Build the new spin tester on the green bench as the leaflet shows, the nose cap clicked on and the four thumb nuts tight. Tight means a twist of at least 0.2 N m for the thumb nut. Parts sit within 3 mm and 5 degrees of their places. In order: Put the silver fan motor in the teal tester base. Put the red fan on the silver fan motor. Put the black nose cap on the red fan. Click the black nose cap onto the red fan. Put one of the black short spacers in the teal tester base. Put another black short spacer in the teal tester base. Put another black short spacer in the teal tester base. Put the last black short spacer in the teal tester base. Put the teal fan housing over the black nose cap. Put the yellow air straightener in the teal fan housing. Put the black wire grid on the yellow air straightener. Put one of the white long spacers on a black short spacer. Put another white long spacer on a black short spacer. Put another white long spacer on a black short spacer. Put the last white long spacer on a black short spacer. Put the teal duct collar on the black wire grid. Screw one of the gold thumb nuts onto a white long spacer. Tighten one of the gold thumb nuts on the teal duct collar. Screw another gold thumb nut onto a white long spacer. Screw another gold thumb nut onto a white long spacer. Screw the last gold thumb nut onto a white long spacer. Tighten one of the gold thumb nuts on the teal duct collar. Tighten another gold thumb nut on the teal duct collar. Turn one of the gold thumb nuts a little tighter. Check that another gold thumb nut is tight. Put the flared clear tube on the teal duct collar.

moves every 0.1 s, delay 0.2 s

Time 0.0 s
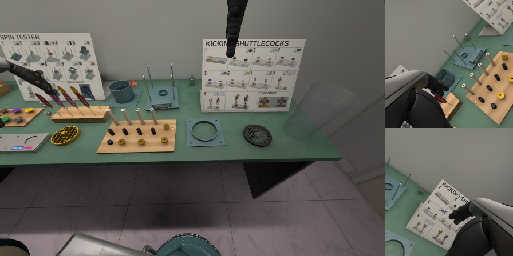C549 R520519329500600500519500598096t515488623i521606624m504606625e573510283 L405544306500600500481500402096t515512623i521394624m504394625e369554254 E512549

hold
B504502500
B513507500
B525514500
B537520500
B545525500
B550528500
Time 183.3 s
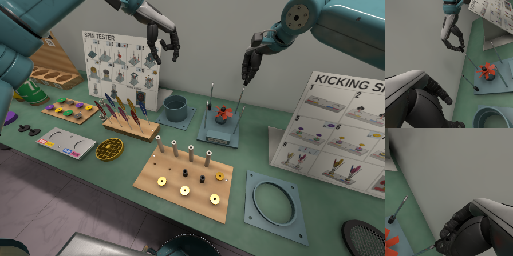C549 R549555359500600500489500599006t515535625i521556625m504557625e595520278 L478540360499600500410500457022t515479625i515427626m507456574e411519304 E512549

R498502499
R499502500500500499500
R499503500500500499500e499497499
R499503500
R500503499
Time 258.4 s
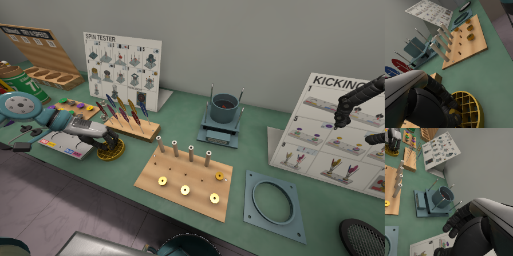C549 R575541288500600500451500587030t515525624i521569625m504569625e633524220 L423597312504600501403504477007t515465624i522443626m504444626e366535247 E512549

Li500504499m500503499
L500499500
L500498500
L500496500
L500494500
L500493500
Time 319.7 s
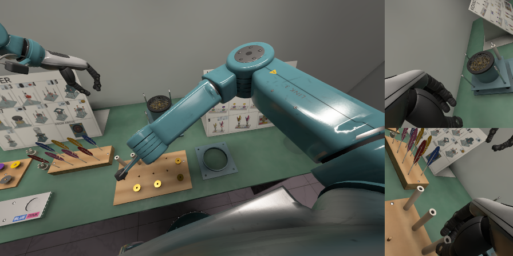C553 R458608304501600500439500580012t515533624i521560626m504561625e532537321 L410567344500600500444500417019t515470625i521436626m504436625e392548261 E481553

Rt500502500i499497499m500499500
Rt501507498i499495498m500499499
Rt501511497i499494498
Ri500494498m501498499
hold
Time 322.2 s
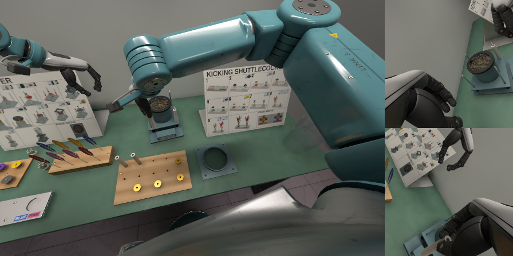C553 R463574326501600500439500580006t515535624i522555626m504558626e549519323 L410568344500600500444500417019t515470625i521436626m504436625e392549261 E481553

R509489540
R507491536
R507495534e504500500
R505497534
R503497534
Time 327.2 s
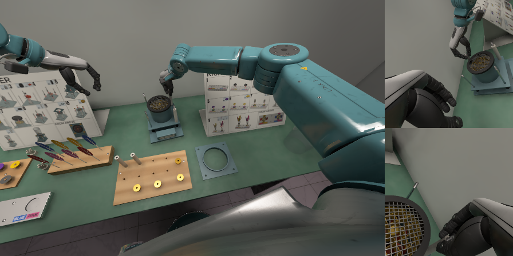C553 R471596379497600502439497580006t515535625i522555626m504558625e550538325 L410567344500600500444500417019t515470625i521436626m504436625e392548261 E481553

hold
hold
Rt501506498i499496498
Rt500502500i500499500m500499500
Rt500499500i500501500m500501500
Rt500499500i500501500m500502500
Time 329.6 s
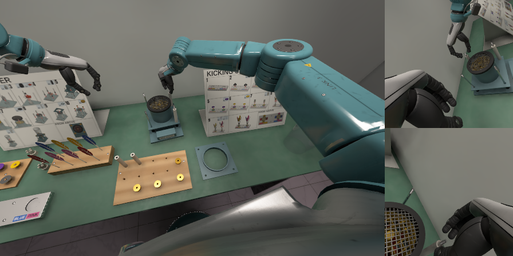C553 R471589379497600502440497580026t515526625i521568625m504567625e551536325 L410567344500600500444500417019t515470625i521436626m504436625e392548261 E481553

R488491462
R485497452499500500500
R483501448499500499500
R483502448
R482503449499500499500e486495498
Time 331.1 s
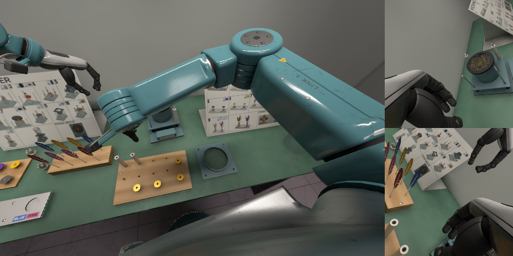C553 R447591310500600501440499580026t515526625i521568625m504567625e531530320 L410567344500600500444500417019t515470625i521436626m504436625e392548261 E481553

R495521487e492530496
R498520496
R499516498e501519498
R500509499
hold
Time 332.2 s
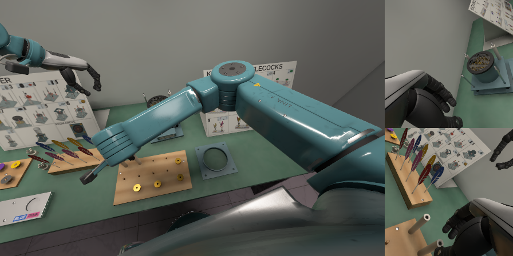C553 R444602300500600501440499580026t515526625i521568625m504567625e523544316 L410567344500600500444500417019t515470625i521436626m504436625e392548261 E481553

R500509500
R501508499e502514498
R500508500
Re501510498
hold
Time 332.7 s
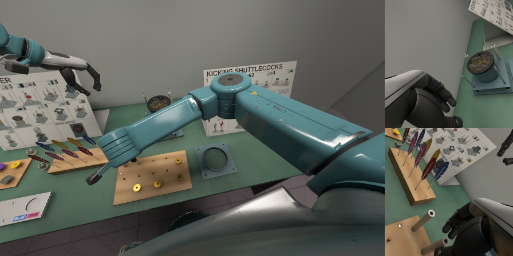C553 R444607301501600500439501579026t515526625i521568625m504567625e523550315 L410567344500600500444500417019t515470625i521436626m504436625e391548261 E481553

hold
hold
Rt500505499i500498500m500497500
Rt500507499i500496500m500495500
Rt500506500i500496500m500495500
Rt500504500i500496500m500495500
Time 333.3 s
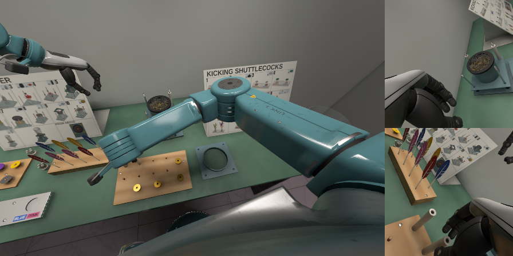C553 R444608301501600500439501579025t515527625i521567625m504566625e524552315 L410567344500600500444500417019t515470625i521436626m504436625e392548261 E481553

Rt500503500i500496500m500495500
Rt500504500i500496500m500495500
Rt500504500i500495500m500494500
Rt501500500i500495500m500497500
Rt500499500i500495500m500500499
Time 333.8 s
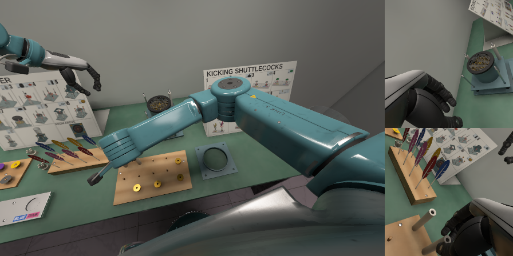C553 R444608301501600500439501579010t515534624i521561625m504558626e524552315 L410567344500600500444500417019t515470625i521436626m504436625e392548261 E481553

Rt500503499i500499500m500498499
Rt500509498i500498499m500497499
hold
hold
R500496500t500506498i500497498m501496498
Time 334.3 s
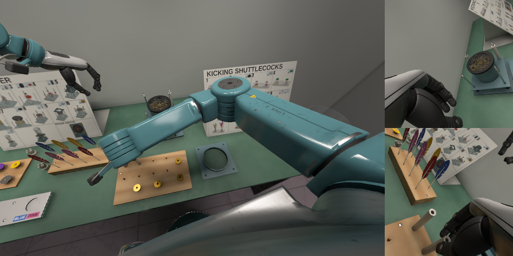C553 R444608301501600500439501579007t515534625i521557626m504556626e524552315 L410567344500600500444500417019t515470625i521436626m504436625e392548261 E481553

R500491500e501502500
R500488500
R500487500e501503500
R500483500
R500479499
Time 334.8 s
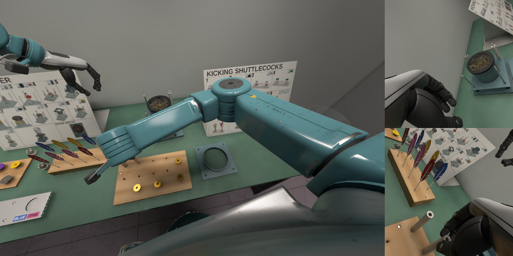C553 R444605301501600500439501579007t516535624i521557625m504556626e524553315 L410567344500600500444500417019t515470625i521436626m504436625e392548261 E481553

R500471499e497481503
R500466499
R500465502e498472504
R501467506
R502471516500502500500e506477504
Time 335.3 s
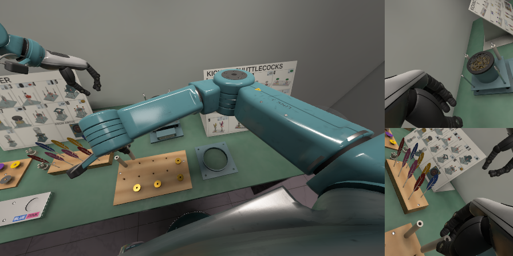C553 R444592300500600500439500579007t516535624i521557625m504556626e524547316 L410567344500600500444500417019t515470625i521436626m504436625e392548261 E481553

R504476526500503500500
R506479535500504500500
R507483541500504500500
R508483544500505500500
R508483544500505500500
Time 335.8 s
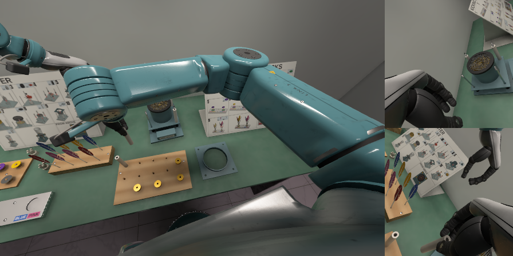C553 R445578311500600500442500582006t516535624i521557625m504556626e527537319 L410568344500600500444500417019t515470625i521436626m504436625e391548262 E481553

R506483543500505500500
R505485543501504500500
R502488540501504500500e503491501
R500491537501504500500
R497494535501504501500
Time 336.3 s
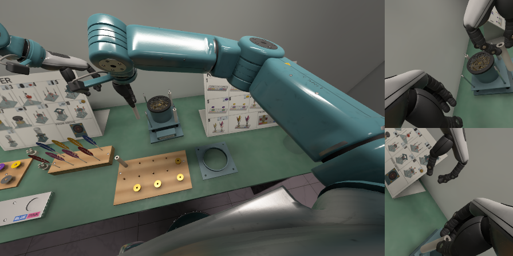C553 R449569334501600500449501586006t516535624i521557625m504556626e533533321 L410568344500600500444500417019t515470625i521436626m504436625e392548261 E481553

R496496534500504501500
R494498533500504500500
R492499534501504500500t500508498m500497499
R490500533501504500500t500509498i499496500m500496499e479493490
R490500532501504501500i499496499e476489487
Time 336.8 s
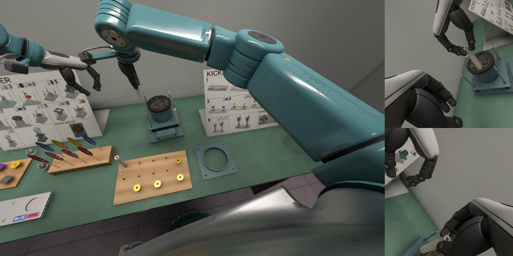C553 R447566352501600499456501590006t516535624i521557625m504556626e529530319 L410567344500600500444500417019t515470625i521436626m504436625e391548261 E481553

R492499529501503501500
R494500524501503501500i500495498
R496504516
R497506509501501500500
R499508504t499507498i500496499
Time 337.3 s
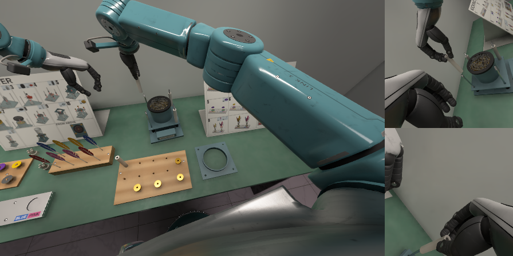C553 R443566369500600499461501592006t516536625i521558625m504556626e516528313 L410568344500600500444500417019t515470625i521436626m504436625e392549262 E481553

R499508501t499506498i500497499
R499506500
hold
hold
hold
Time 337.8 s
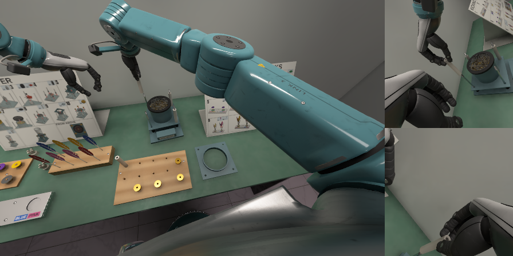C553 R442570371500600500462500593006t515536625i522557625m504556626e514529311 L410568344500600500444500417019t515470625i521436626m504436625e392549261 E481553

R500500500501500499500
R500500500502500498500
R500501499502500497500
R500501499502500497500
R500502499502500498500
R500501499502500498500
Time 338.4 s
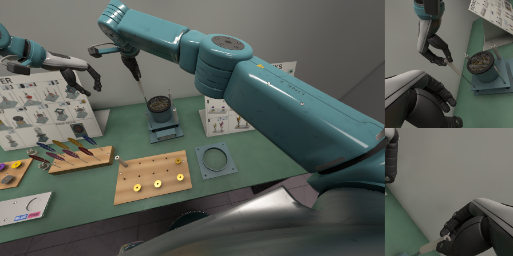C553 R442570371503600502462499593006t515536625i522557625m504556626e513529310 L410568344500600500444500417019t515470625i521436626m504436625e392549261 E481553

R500501500
hold
hold
hold
R500501500
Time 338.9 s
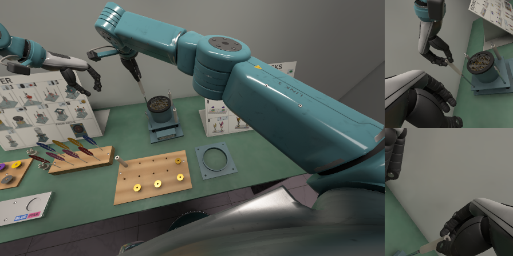C553 R442571371505600505462498593006t515536625i522557625m504556626e512529310 L410568344500600500444500417019t515470625i521436626m504436625e392549261 E481553

hold
R500501500
R500501499
R500502499
R501503500
R501504500
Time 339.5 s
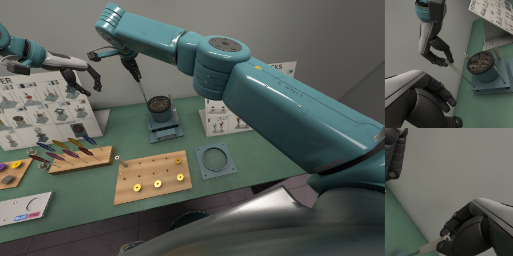C553 R442571370505600505462498593006t515536625i522557625m504556626e512530310 L410568344500600500444500417019t515470625i521436626m504436625e392549261 E481553

R500504500
R500504500
R500505500
R500506501
R500506501
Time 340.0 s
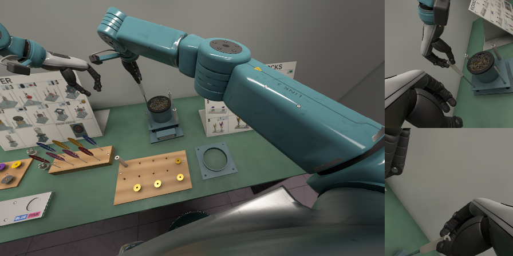C553 R442573370505600505462498592006t515536625i522557625m504556626e513531310 L410568344500600500444500417019t515470625i521436626m504436625e392549261 E481553

R500504500
hold
hold
R500507500
R500514500
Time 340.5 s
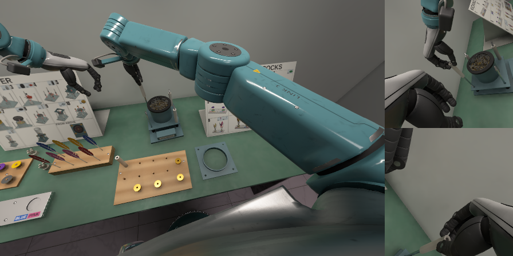C553 R442575371505600505462498593006t515536625i522557625m504556626e513532310 L410568344500600500444500417019t515470625i521436626m504436625e392549261 E481553

R500519500
R500522500
R500524500
R500525500
R500524500
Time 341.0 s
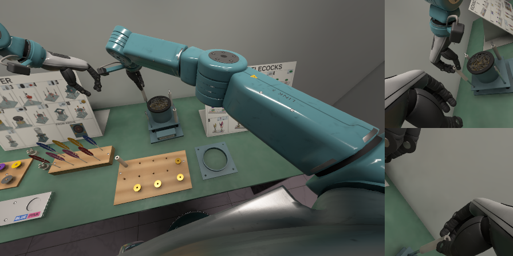C553 R442583371505600505462498593006t515536625i522557625m504556626e513536311 L410568344500600500444500417019t515470625i521436626m504436625e392549261 E481553

R500523500e500509500
R500520500
R500516500
R500511499
R500507499
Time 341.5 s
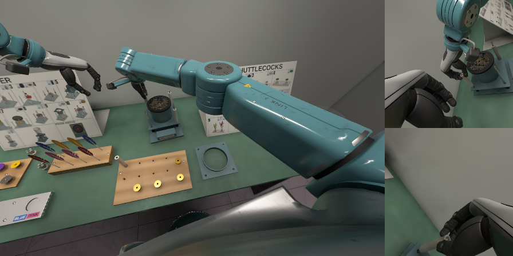C553 R442594370505600505462498593006t515536625i522558625m504556626e513541310 L410567344500600500444500417019t515470625i521436626m504436625e392548261 E481553

hold
R500501500t501506498i499496499
hold
hold
Rt500503499i500498499m500498499
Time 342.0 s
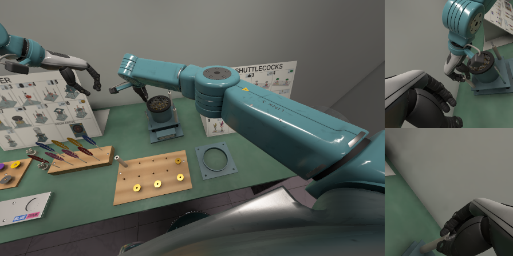C553 R442598370505600505462498593006t516536624i521558625m504556626e513543310 L410567344500600500444500417019t515470625i521436626m504436625e392548261 E481553

Rt499500500i501500500m500501500
Rt499499500i500501500
Rt500498500i500502500m500502500
Rt500498500i500502500m500502500
Rt500497500i500503500m500503500
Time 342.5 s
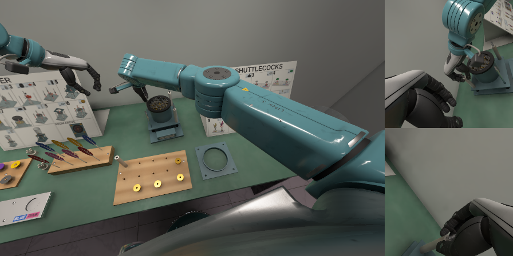C553 R442598370505600505462498593008t516535625i522559626m504557626e513543310 L410567344500600500444500417019t515470625i521436626m504436625e392548261 E481553

Rt500492500i500508500m500510499
Rt500494500i500506500m500508499
hold
Rm500501500
hold
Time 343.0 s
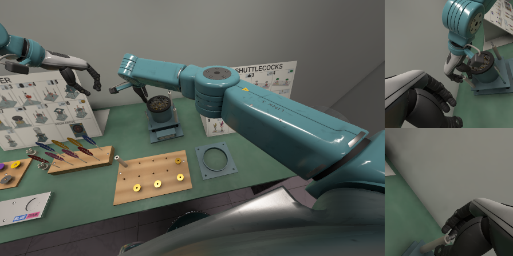C553 R442598370505600505462498593024t516528624i522567625m504567625e513543310 L410567344500600500444500417019t515470625i521436626m504436625e392548261 E481553

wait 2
R500492500
R500482500
R500472500
R499469496500499500500
R497473485499496500500
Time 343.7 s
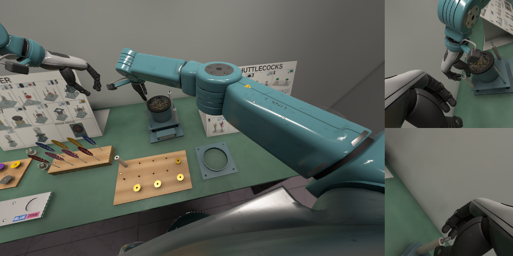C553 R442593370505600505462497593025t516527624i522567625m504567625e513541310 L410567344500600500444500417019t515470625i521436626m504436625e392548261 E481553

R497482472499492500500
R496492459499488501500e526494515
R495499449499486501500
R494502444498485500500
R493504444498484500500
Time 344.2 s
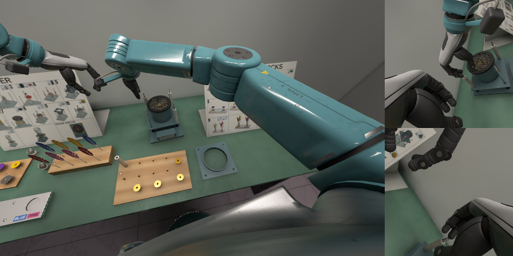C553 R441583357504600505450498587025t516527624i522567625m504567625e521536316 L410568344500600500444500417019t515470625i521436626m504436625e391549261 E481553

R493506446497485500500
R492508447497486501500e502504501
R491510448498486501500
R490512450498486500500
R490514451498486500500
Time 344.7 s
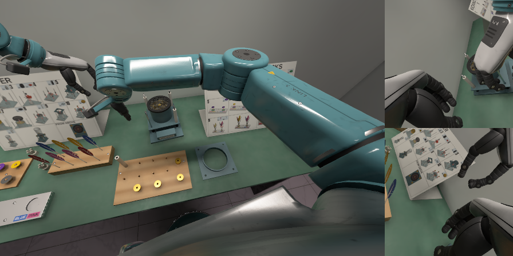C553 R437585328501600503429499570025t516527624i522567625m504567625e527538319 L410568344500600500444500417019t515470625i521436626m504436625e392548261 E481553

R490515451498487501500e490508495
R490515454499488501500
R491515460499489500500
R493517473499492500500
R496520486499496500500e496519495
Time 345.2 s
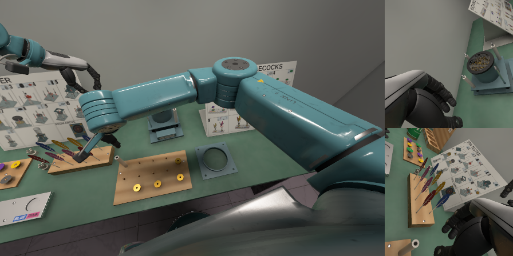C553 R432593303500600501414499552025t516527624i522567625m504567625e523541316 L410567344500600500444500417019t515470625i521436626m504436625e392548261 E481553

R499520495e500523496
R500516498
R500509500
R500503500
hold
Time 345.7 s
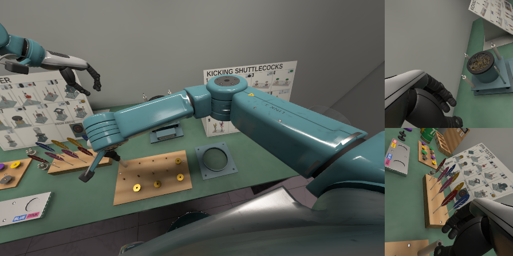C553 R431602297500600500412500547025t516527624i522567625m504567625e520550313 L410567344500600500444500417019t515470625i521436626m504436625e392548261 E481553

hold
R499505501500499500500
R499509502
R499511502
R500509501
R500508500
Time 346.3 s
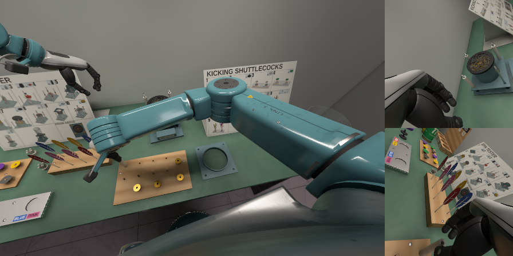C553 R430604298500600500411500546025t516527624i522567625m504567625e520551313 L410567344500600500444500417019t515470625i521436626m504436625e392548261 E481553

R500508500e502511498
hold
R500502500
hold
hold
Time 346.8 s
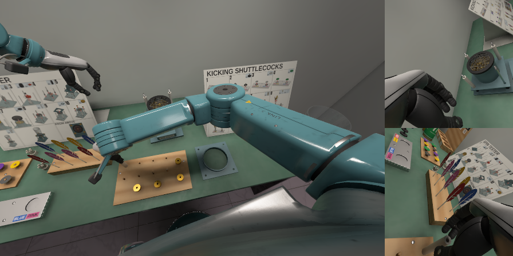C553 R430608298500600500411500546025t516527624i522567625m504567625e521555312 L410567344500600500444500417019t515470625i521436626m504436625e392548261 E481553

Rt500503500i499497500m500497500
Rt500505500i499495500m500495500
Rt499505500i500495500m500494500
Rt499505500i500494500m500494500
Rt500504500i500494500m500494500
Rt500505500i500494500m500494500
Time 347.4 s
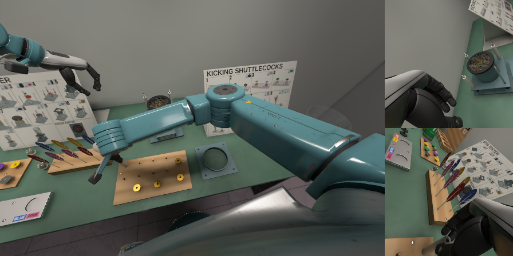C553 R430608298500600500411500546015t515532624i521562626m504562626e521555312 L410567344500600500444500417019t515470625i521436626m504436625e392548261 E481553

Rt500501500i500494500m500494500
Rt500503499i500498499m500499499
Rt501508497i500497498m500499498
Rt501511497i500497498m500499498
Rt501509497m501497498
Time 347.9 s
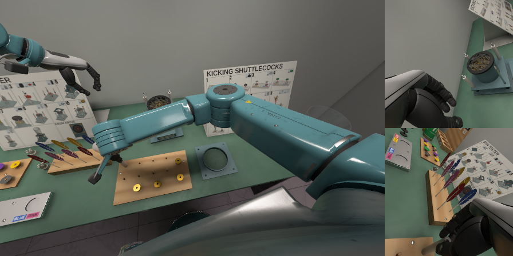C553 R430608298500600500411500546008t515533625i521556626m504557626e521555312 L410567344500600500444500417019t515470625i521436626m504436625e392548261 E481553

Rt500507498i499496499m501495498
Rt500504499i499497499m501496499
hold
hold
R500495500
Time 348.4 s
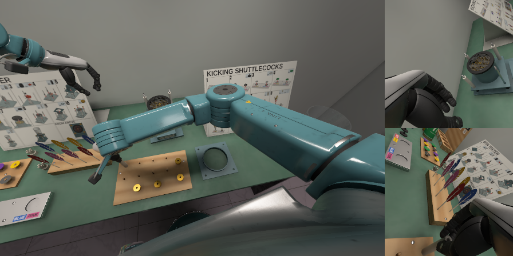C553 R430608298500600500411500546007t516535624i521556625m504558626e521555312 L410567344500600500444500417019t515470625i521436626m504436625e392548261 E481553

R500491500
R500488500
R500488500
R500484501
R500480501
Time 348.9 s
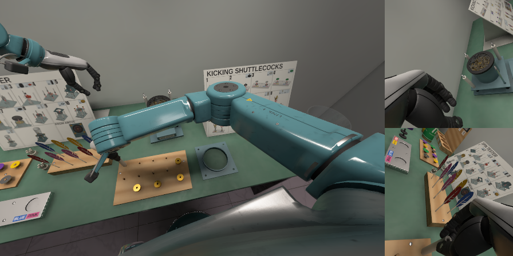C553 R430604298500600500411500546007t516535624i521556625m504558626e521554313 L410567344500600500444500417019t515470625i521436626m504436625e392548261 E481553

R500474500
R500470500
R501466501e499476504
R502465503e501467505
R506468509e507466507
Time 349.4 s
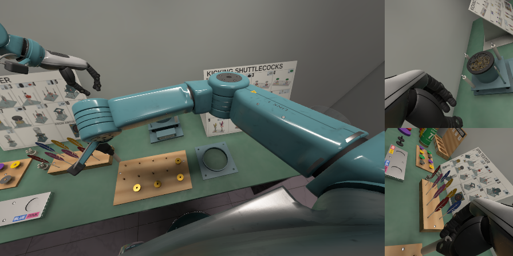C553 R430591298500600500411500546007t516535624i521556625m504558626e520548314 L410567344500600500444500417019t515470625i521436626m504436625e392548261 E481553

R510473516
R516476524e521482510
R521478530
R523479533t499506498i500499500m500496498
R523481533
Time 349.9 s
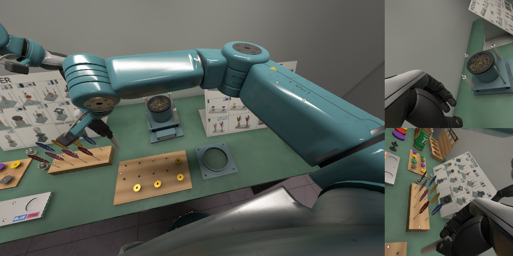C553 R435577304500600500411500546007t516535624i521556625m504558626e525534318 L410567344500600500444500417019t515470625i521436626m504436625e392548261 E481553

R521482533
R519485532
R515489531
R511494531
R508498531i500497499m500495498
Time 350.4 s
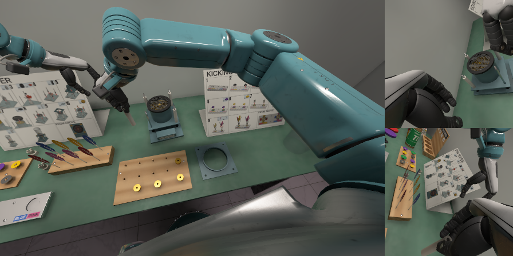C553 R447567324500600500411500546006t515536624i521556625m504558626e539531323 L410568344500600500444500417019t515470625i521436626m504436625e391548261 E481553

R507500531
R506500527t499506498e505499501
R504501522t499507498i500497499
R502503515
R501506508
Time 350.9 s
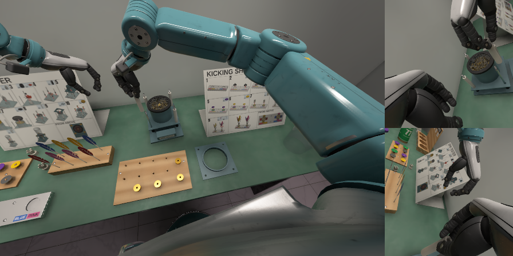C553 R450566339500600500411500546006t515535624i521556625m504557626e543531324 L410568344500600500444500417019t515470625i521436626m504436625e392548261 E481553

R500508503
R500508501
R500505500
hold
hold
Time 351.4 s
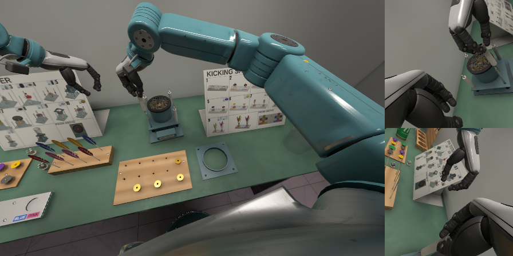C553 R451569342500600500411500546006t515536624i522555625m504557626e544533324 L410567344500600500444500417019t515470625i521436626m504436625e392548261 E481553

R500501498502501501500
R500503497504501503500
R501503497504500503500
R501503499
R500503500
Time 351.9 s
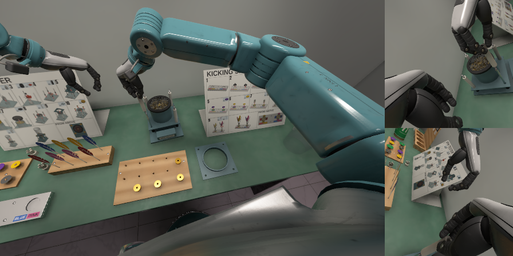C553 R451570341498600504412496547006t515536624i522555625m504557626e545534324 L410567344500600500444500417019t515470625i521436626m504436625e392548261 E481553

R500504500
R500504500
R500504500
R500504500
R500505500
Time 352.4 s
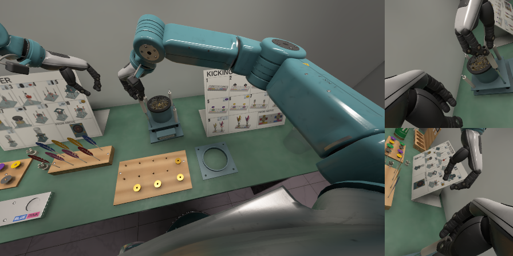C553 R451572341497600505412495547006t515536624i522555625m504557626e546535324 L410567344500600500444500417019t515470625i521436626m504436625e392548261 E481553

R500506500
R500506500
R500504500
R500502500
hold
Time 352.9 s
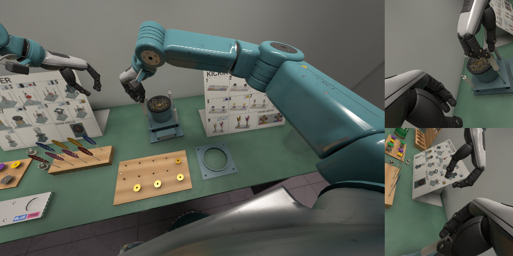C553 R451575341497600505412495547006t515536624i522555625m504557626e546536324 L410567344500600500444500417019t515470625i521436626m504436625e392548261 E481553

Rt500507498m501494497
hold
R500503500
R500509500
R500516500
R500520500
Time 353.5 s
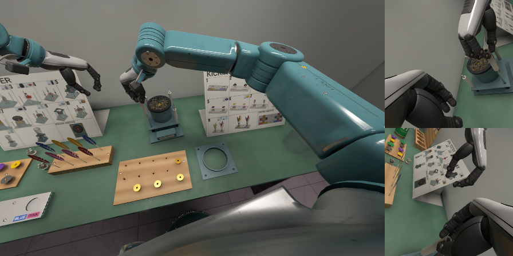C553 R451575341497600505412495547006t515535624i522555625m505557625e546537324 L410567344500600500444500417019t515470625i521436626m504436625e392548261 E481553

R500523500e501509500
R500525500
R500525500
R500524500
R500522500
